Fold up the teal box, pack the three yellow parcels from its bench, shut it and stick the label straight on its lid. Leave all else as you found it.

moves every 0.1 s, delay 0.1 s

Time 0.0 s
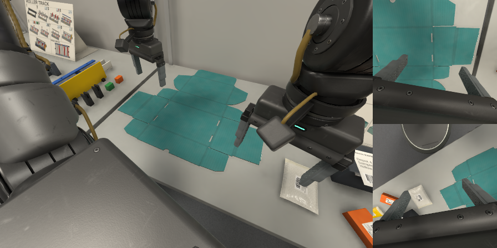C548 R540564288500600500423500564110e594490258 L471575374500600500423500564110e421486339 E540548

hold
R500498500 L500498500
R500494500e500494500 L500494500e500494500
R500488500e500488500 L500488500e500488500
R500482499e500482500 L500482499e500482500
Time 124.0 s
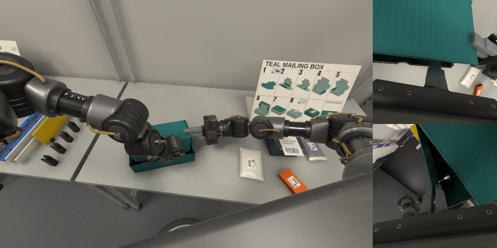C552 R500629342401509493511591459005e620593318 L493636325534588534588458520000e414548315 E486552

R501509496 L499504501
R501505498501499500500
hold
R501502499498499499500
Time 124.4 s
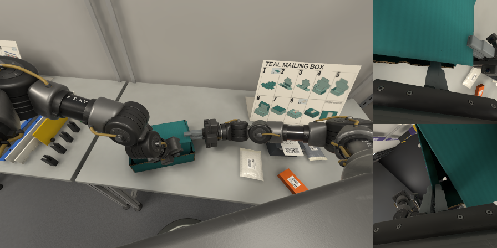C552 R500631341400508494509594467005e620595317 L493637324534588534588458520000e414550315 E486552

Re499497503
hold
hold
hold
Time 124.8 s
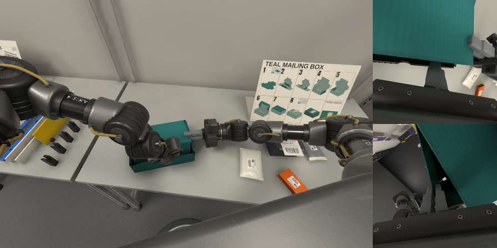C552 R500631341401508494510594467005e620594318 L493637324534588534588458520000e414550315 E486552

L500485498499500502500
L499471495497501504500
L493464502496501506500
L484466512495501507500e497458494
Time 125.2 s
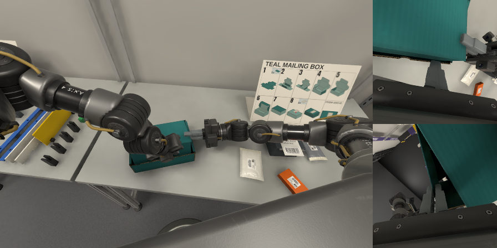C552 R500631341401508494510594467005e620594317 L493630323531590531590461520000e416543315 E486552

R500502499 L471479522494501507500e483470491
L463495525494501506500
L468509518496501505500
R500502499498500499514 L480515509498501503500
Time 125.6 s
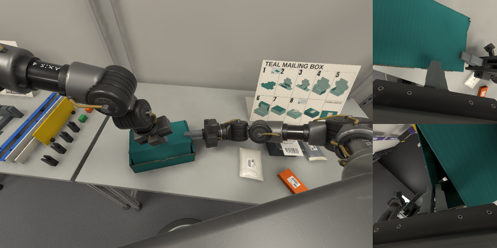C552 R500631341401508493510594467005e620594318 L480623332523594524593472522000e410532312 E486552

R500501500498500499509 L491512502
R500500500
R500497501
R501497501
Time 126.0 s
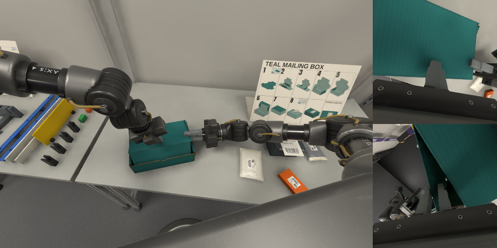C552 R500632340401509493511593466015e620594317 L477627332521595523594474522000e407535311 E486552

R509498501
R520497501
R531497502
R539496502500500500516
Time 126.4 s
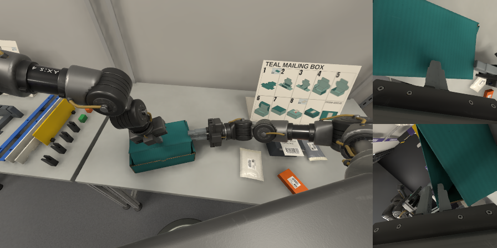C552 R506630341401509493510593466014e623592316 L477627332521595523594474521000e407534311 E486552

R543489498501502500500
R546483493501505499500 L500502499
R548487485503511497500 L501507497
R550494479505517496500 L501514495
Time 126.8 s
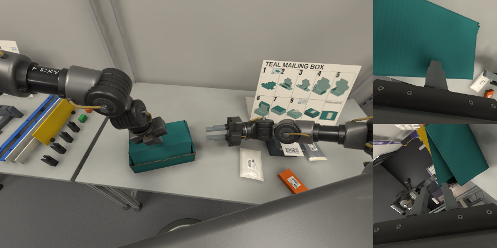C552 R524626340401510499510594466030e635584308 L477627332521595523594474521000e407535311 E486552

R551499474505521496500 L502517495
R551500473505521496500 L501519495
R550501473505521495500 L501519496
R551502474505521495500 L500517497
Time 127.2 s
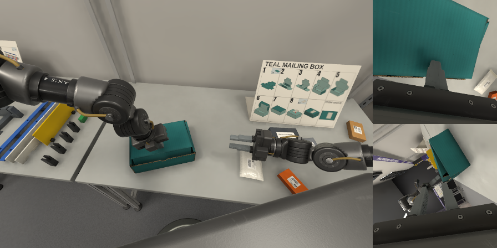C552 R545625329405516528507595471030e650570290 L477635330521595523594474521000e408540313 E486552

R552503475505520496500 L500512499
R554505476506520496500 L499509499
R555507480506520496500
R557509482505519496500 L500500500
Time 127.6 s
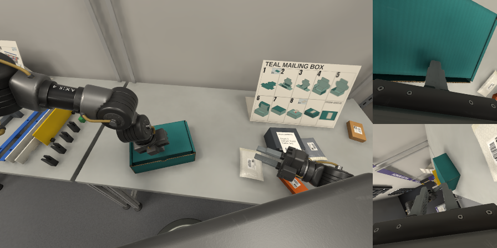C552 R568626319419519556506597476030e655559280 L478639330521595523594474521000e408545313 E486552

R558510484505519496500 L500493500
R555511485505518496500 L500488500
R537508489503512497500 L499490500
R519505494502507499500
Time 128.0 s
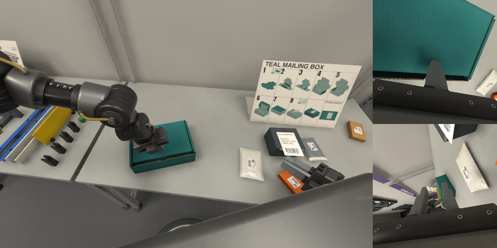C552 R591630312437519575507598481030e656561276 L478636330521595523594474521000e408543313 E486552

R509503498501504500500
R507503498501503500500
R507503498501503500500e501504493
R508502498501503499500e502502489 L501500500
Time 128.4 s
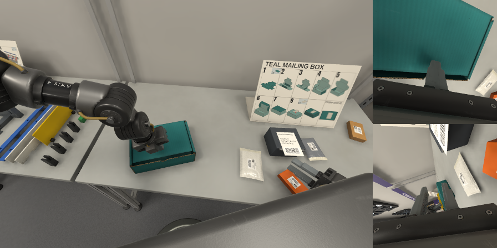C552 R596631311441518579507598482030e656564275 L477636330521595523594474522000e408542312 E486552

R510502497501503499500e502501489
R509502497501503499500e502501489
R508502498501503500500e502501488
R509502498500504499500e502500487
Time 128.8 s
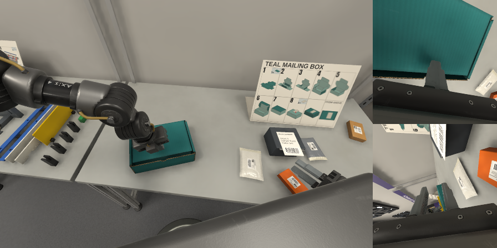C552 R599632311445518581507598483030e656564271 L478636330521595523594474521000e408542313 E486552

R510501498501504499500e502499487
R509501498501503499500e501501491
R509502498501503499500e501501492
R514510507501504499500e500507489
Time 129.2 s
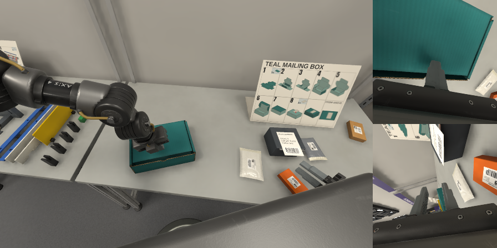C552 R603632310449518584508598484030e657564266 L478636330521595523594474521000e408542313 E486552

R521522518501505499500
R518525525501505499500
R510522524
R503513516
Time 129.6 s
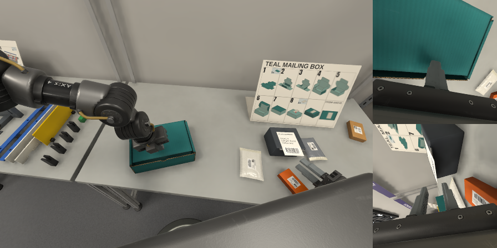C552 R610640317454517587508599485030e657569261 L478636330521595523594474521000e408542313 E486552

R500505506
hold
hold
hold
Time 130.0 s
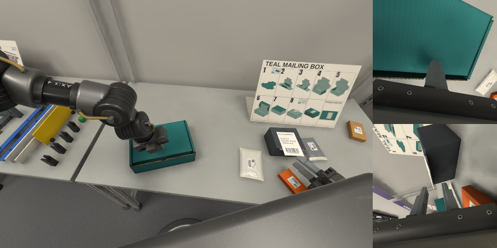C552 R610643320455517587508598485030e656572261 L478636330521595523594474521000e408542313 E486552

hold
hold
R499499499
R499498498
hold
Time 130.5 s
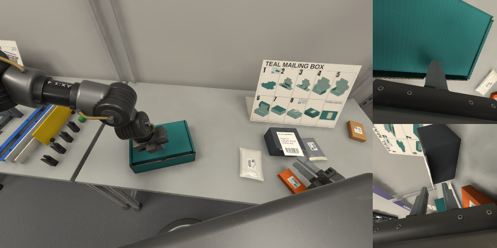C552 R610643320455518587508598484030e656571261 L478636330521595523594474521000e408542313 E486552

hold
hold
R500500510
R501500519
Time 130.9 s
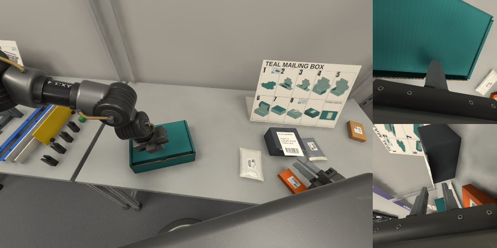C552 R610642320455518587508598484030e656571261 L478636330521595523594474521000e408542313 E486552

R501500522
R501500518500500500470
R500499510
hold
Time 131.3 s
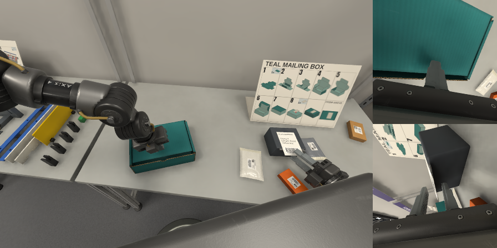C552 R611642328455517587508599485025e656571263 L478636330521595523594474522000e408542312 E486552

R500500500
hold
hold
hold
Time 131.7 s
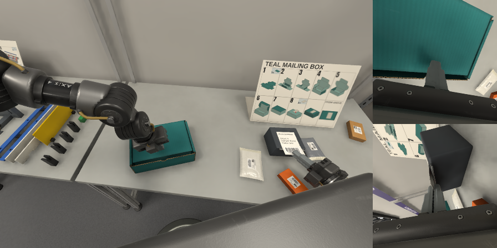C552 R611642329455516588507599486001e656571264 L478636330521595523594474521000e408542313 E486552

hold
hold
Re501498496
Re501498490
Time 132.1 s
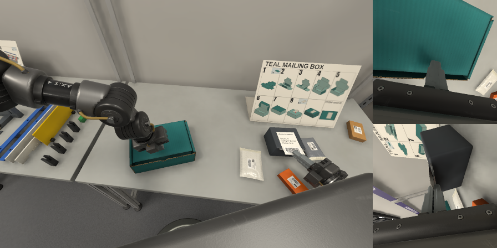C552 R611642328455515588506599486001e656572263 L478636330521595523594474521000e408542313 E486552

Re501498484
Re501498480
Re501499477
Re500500476
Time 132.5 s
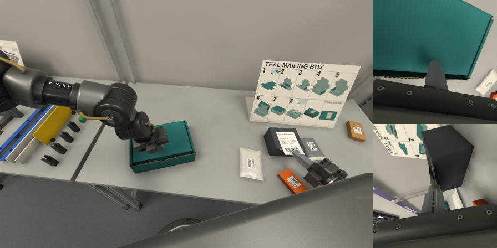C552 R611642329454515588507599486000e656572257 L478636330521595523594474521000e408542313 E486552

Re498502474
Re497503471
Re495505469
Re493508468
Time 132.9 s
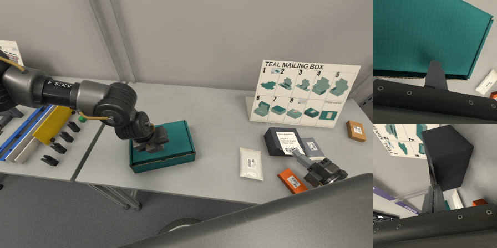C552 R611642329454515588507599486000e656573246 L478636330521595523594474521000e408542313 E486552

Re490511466
Re489512467
Re487513469
Re485515470
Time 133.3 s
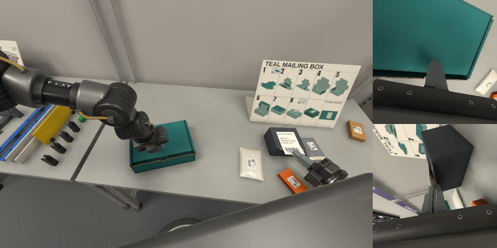C552 R611642329454515587507599486000e652578232 L478636330521595523594474521000e408542313 E486552

Re483517471
Re481520473
Re480521475
Re478522478
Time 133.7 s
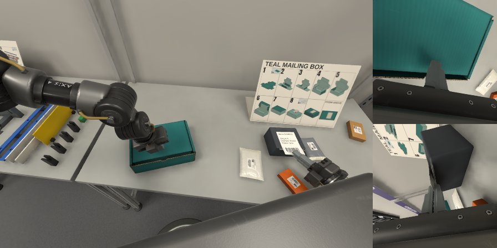C552 R611642329454515587507599486000e645585221 L478636330521595523594474521000e408542313 E486552

Re477523480
Re476525483
Re475526486
Re474526489
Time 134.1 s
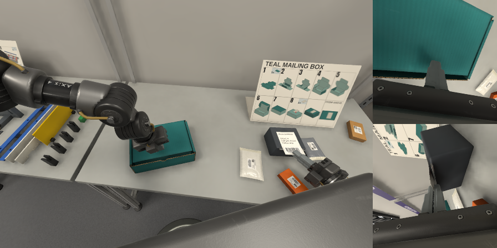C552 R611641328454516587507599486000e636595213 L478636330521595523594474521000e408542313 E486552

Re473527492
Re472528495
Re472528499
Re472528502
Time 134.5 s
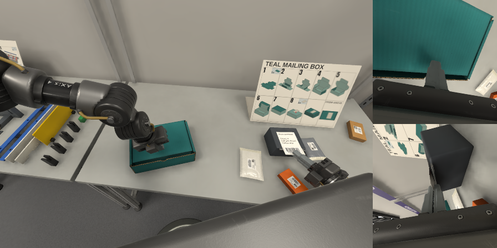C552 R611642328454516587507599486000e625607210 L478636330521595523594474521000e408542313 E486552

R500502499e473526503 L500500500
R500498493e481513496
R499492485e489499486
R499485479499501499500
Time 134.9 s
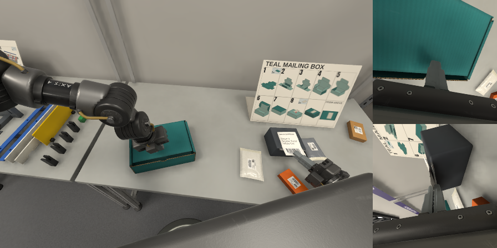C552 R610641326454517587507599485000e615616210 L478636330521595523594474522000e408542312 E486552

R499482477
R498482476
R498484476
R499486476e488490481
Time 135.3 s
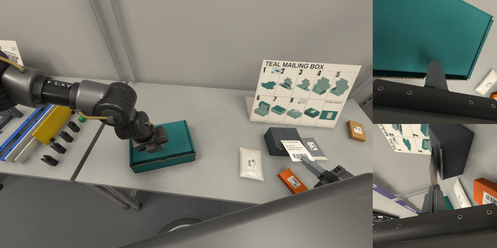C552 R610634317455518588508598484000e613611201 L478636330521595523594474521000e408542313 E486552

R499487477e488492483
R499492486
R499497495
hold
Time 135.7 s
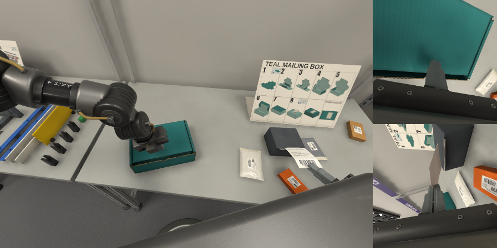C552 R610629309455518588508598484000e609607194 L478636330521595523594474521000e408542313 E486552

hold
hold
Re503497499
Re508490497
